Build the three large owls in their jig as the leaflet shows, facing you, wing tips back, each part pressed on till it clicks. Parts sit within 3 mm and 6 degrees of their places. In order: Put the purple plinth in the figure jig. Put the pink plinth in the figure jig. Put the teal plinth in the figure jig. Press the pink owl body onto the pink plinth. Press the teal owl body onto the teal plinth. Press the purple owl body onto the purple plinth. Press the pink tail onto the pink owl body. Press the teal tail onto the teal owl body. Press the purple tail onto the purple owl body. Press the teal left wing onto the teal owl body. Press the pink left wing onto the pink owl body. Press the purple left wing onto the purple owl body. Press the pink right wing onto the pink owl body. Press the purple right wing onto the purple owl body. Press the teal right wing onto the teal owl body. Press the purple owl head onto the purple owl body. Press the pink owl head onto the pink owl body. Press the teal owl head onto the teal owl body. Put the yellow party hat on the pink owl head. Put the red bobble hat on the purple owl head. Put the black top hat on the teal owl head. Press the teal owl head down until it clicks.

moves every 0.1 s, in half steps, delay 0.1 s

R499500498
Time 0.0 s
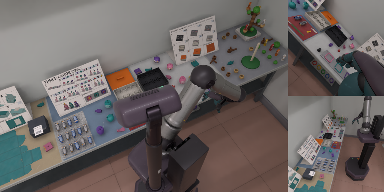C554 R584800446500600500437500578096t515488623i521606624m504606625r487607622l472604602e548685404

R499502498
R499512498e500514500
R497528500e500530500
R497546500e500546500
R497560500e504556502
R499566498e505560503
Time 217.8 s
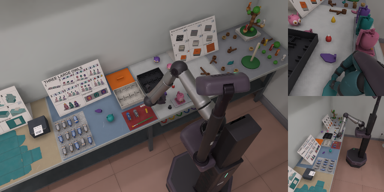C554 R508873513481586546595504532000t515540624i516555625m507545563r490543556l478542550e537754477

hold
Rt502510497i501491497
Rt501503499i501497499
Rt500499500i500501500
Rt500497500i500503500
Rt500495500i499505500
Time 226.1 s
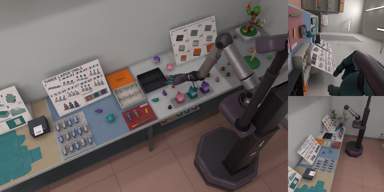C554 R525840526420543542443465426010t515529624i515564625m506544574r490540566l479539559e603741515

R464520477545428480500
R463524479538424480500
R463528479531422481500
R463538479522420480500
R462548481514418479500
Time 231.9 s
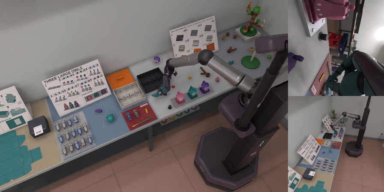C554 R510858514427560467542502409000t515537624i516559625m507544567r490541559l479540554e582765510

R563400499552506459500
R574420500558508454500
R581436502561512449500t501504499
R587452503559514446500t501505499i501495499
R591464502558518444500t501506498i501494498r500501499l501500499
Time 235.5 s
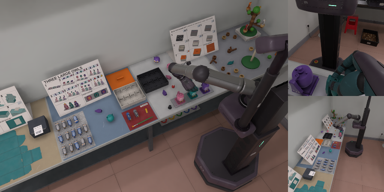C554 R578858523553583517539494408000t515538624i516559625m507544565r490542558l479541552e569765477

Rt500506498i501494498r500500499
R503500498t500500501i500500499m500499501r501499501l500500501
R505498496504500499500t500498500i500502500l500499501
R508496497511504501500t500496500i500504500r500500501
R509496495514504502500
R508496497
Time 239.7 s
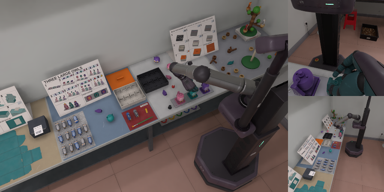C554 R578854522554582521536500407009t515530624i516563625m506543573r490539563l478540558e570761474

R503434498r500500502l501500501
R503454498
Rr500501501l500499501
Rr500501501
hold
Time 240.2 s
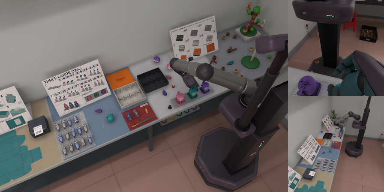C554 R579845522553582521536500407009t515529624i516564625m506543574r490539565l479539559e572756472

hold
B500501500
B498507500
B493519500
B488534500
B485546500
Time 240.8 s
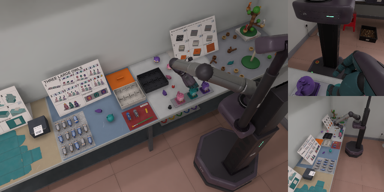C554 R575845519554582520536500407009t515529624i516564625m506543574r490540566l479539559e567756467

B482554500
B481558499
B481558499
B482554500
B484547500
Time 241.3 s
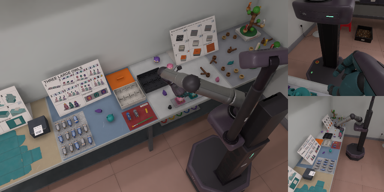C554 R553845498554582521536500407009t515529624i516564625m506543574r490540566l479539559e545756446

B487537500
B492524500
hold
hold
hold
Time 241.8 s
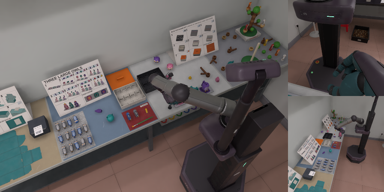C554 R542845488554582521536500407009t515529624i516564625m506543574r490540566l479539559e536756438

hold
hold
hold
hold
hold
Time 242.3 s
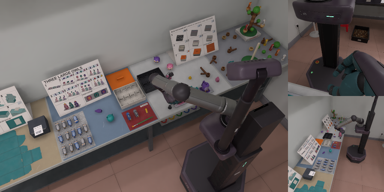C554 R543845488554582521536500407009t515529624i516564625m506543574r490540566l479539559e537756438

R519498511506508508500
R539498523511516517500
R564496541518528529500
R584496554525536538500
R598496565529544546500
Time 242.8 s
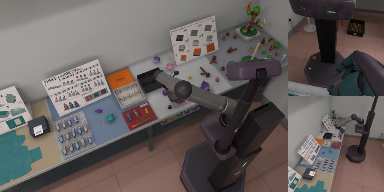C554 R548845493547586521526509404009t515529624i516564625m506543574r490540566l479539559e539752440

R606496569533548551500
R610496571534550552500
R611496573535550551500
R613496571535550551500
R613498571535550551500
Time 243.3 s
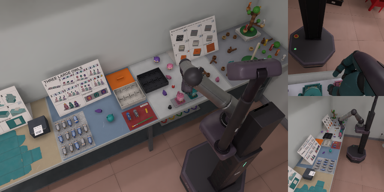C554 R568845507524593529486533407009t515529624i516564625m506543574r490540566l479539559e551737448

R612498570535550551500
R612500570535550551500
R610502571535550551500
R610504571535550551500
R610506571534550552500
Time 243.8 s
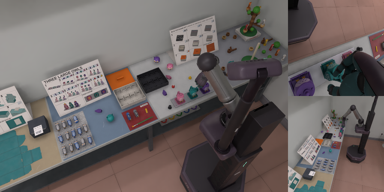C554 R592845524502588548438539432009t515529624i516564625m506543574r490540566l479539559e573726467

R609510569534548552500
R609516569535548551500e598534614
R606524569535550551500
R606534569535550551500
R603546569534548549500
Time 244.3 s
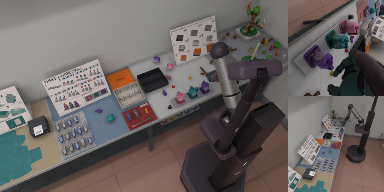C554 R610848538494575566410525463009t515529624i516564625m506543574r490540566l479539559e589730485

R595562562532544546500
R581576553528538539500
R557582536521528529500
R533576519514518517500
R513552507507508509500
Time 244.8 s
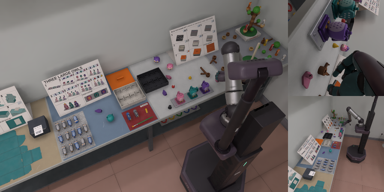C554 R628862551495559581400502493009t515529624i516564625m506543574r490540566l479539559e615753509

hold
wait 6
R499500498
hold
hold
R497514500
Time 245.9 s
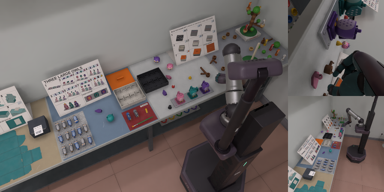C554 R628866551496557582400500495009t515529624i516564625m506543574r490540566l479539559e616756510

R497528500
R498536501
R500532500
R499526498500498500500
R500524497
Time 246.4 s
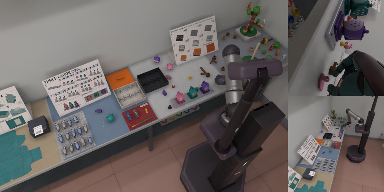C554 R628871552495557582400500494009t515529624i516564625m506543574r490540566l479539559e617761512

R500524497
R500522497
hold
R499506498
hold
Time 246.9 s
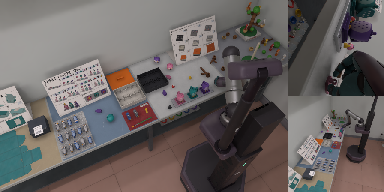C554 R628875551495557582400500494009t515529624i516564625m506543574r490540566l479539559e618765514

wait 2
Rt500505500i500496500
R502500499
Rt500505500i500496500
Rt500505500i501495500
hold
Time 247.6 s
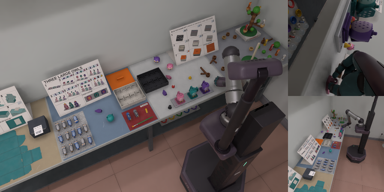C554 R628876551495557582400500494003t515534624i516560625m506543574r490540566l479539559e618765514

Rt500505500i501495500
Rt500501500i500494500
R499496498i501493499
R499492498t501506498i501495498
R500484500t501512497i501492497m500500498r500500498l500501499
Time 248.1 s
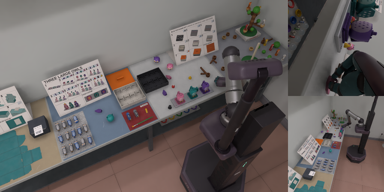C554 R628875551495557582400500494001t515534625i516556627m506543574r490540566l479539559e618765514

R502472499t501513496i501493497m500500497r500500497l501500497
R502460499t501508498i501494498m500500497
R500450497m500500497r500500497l501500497
R499450498t500506498m500500497r500500497
R499456498m500500497l500501498
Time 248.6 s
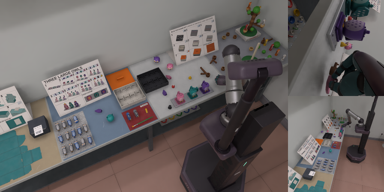C554 R628869551495557582400500494000t515537625i516557626m506544570r490540562l479539556e617758511

R500470500
Rt501506498m500500498r500501499l500501499
hold
hold
hold
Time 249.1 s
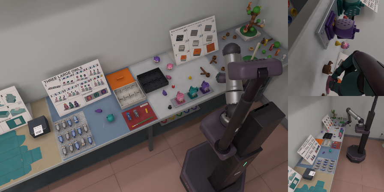C554 R628864551495557582400500494000t515537625i516557626m507544567r490541560l479540554e616755510

R496476495502498496500
R491452492503496488500i501494498m500500501
R479428486506490472500
R465422479508484455500e407410434
R453430473508480440500
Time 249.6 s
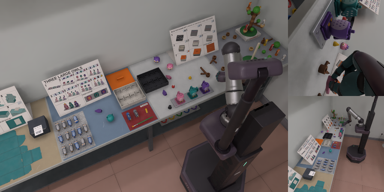C554 R627859551497557582401506492000t515537625i516557626m507544568r491541560l479540554e612749506

R445442470510478429500
R441454468507480423500
R440464466505484419500
R437472463501486418500
R435478463500490416500t501507498i500493498
